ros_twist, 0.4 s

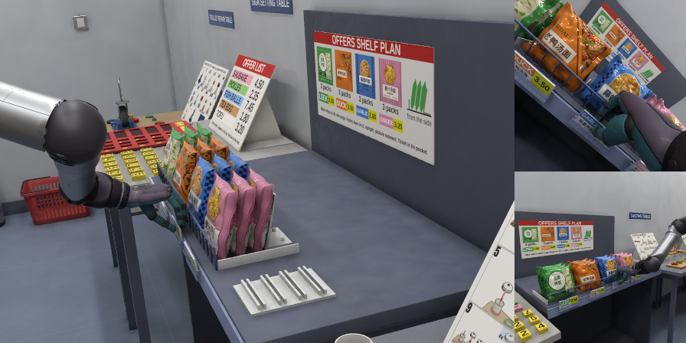R 543 189 13, 46 -2 -89, 88 12 46, 4, tips 14 35 125, 21 56 125, 4 52 125, -13 55 121, -27 52 109. Base. Camera 343 -1134 527, 28 91 -30, 95 -31 -8

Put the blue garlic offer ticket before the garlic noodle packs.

twist: {linear: {x: -0.023, y: -0.001, z: 0.084}, angular: {x: 0.00, y: 0.00, z: 0.00}}
gripper: {position: 0.018}
thumb: {thumb_x: 0.003, thumb_y: -0.005, thumb_z: -0.001}
index: {index_x: 0.000, index_y: 0.005, index_z: 0.000}
middle: {middle_x: 0.003, middle_y: 0.026, middle_z: -0.001}
ring: {ring_x: 0.001, ring_y: 0.018, ring_z: 0.000}
little: {little_x: 0.001, little_y: 0.023, little_z: -0.001}
cmd_vel: {linear: {x: 0.000, y: 0.000}, angular: {z: 0.000}}
